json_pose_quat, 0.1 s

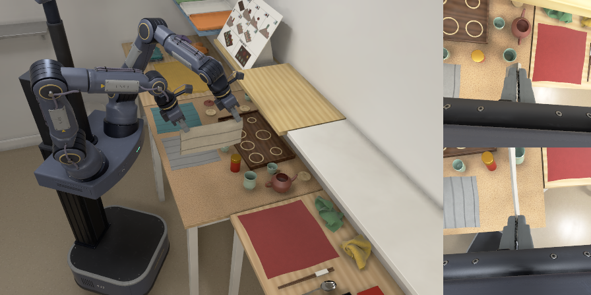R 443 -29 1186, 36 22 -91, 58 -81 4, 2. L 610 95 1184, 45 13 -88, 57 -80 17, 2. Base. Camera 824 -1004 1993, -18 74 -65, 96 27 3
{"right": {"position": [0.443, -0.029, 1.186], "rotation": [0.048, -0.928, -0.301, -0.212], "gripper": 0.002}, "left": {"position": [0.610, 0.095, 1.184], "rotation": [0.012, 0.918, 0.316, 0.240], "gripper": 0.002}, "base": [0.000, 0.000, 0.000]}

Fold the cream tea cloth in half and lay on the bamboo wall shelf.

{"right": {"position": [0.450, -0.036, 1.218], "rotation": [0.035, -0.928, -0.304, -0.214], "gripper": 0.000}, "left": {"position": [0.617, 0.090, 1.218], "rotation": [0.064, 0.907, 0.326, 0.259], "gripper": 0.000}}
